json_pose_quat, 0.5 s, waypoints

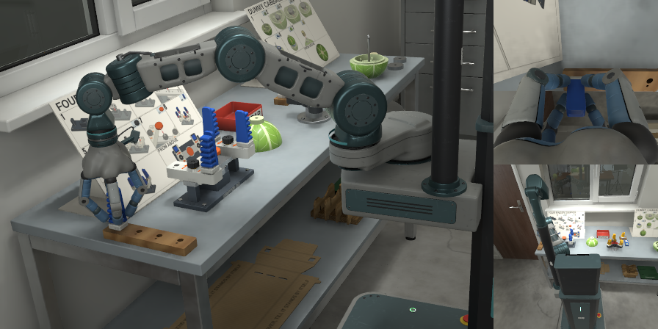R 560 436 55, 0 0 -100, -66 75 0, 32, tips 0 -26 156, 26 0 156, 0 25 156, -25 0 156. Base. Camera -301 1475 706, 43 -81 -40, -90 -43 -9
{"arm": {"position": [0.560, 0.436, 0.055], "rotation": [0.002, -0.353, 0.936, -0.001], "gripper": 0.032, "thumb": [0.000, -0.026, 0.156], "index": [0.026, 0.000, 0.156], "middle": [0.000, 0.025, 0.156], "ring": [-0.025, 0.000, 0.156]}, "base": [0.000, 0.000, 0.000]}

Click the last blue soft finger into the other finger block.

{"arm": {"position": [0.560, 0.433, 0.079], "gripper": 0.017, "thumb": [0.000, 0.000, 0.142], "index": [-0.015, 0.000, 0.128], "middle": [0.000, -0.015, 0.128], "ring": [0.015, 0.000, 0.128]}}
